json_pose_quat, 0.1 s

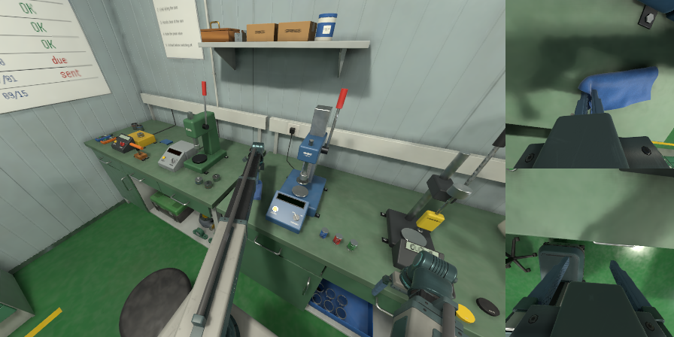R 450 -272 21, 0 0 -100, 0 -100 0, 80. L 771 427 22, -11 -5 -99, -92 -37 12, 7. Camera 38 43 737, 70 40 -59, 49 -87 0
{"right": {"position": [0.450, -0.272, 0.021], "rotation": [0.000, 1.000, 0.000, -0.001], "gripper": 0.080}, "left": {"position": [0.771, 0.427, 0.022], "rotation": [0.050, 0.826, -0.560, -0.033], "gripper": 0.007}}

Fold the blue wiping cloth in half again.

{"right": {"position": [0.450, -0.272, 0.022]}, "left": {"position": [0.769, 0.427, 0.022], "rotation": [0.025, 0.827, -0.561, -0.016], "gripper": 0.006}}
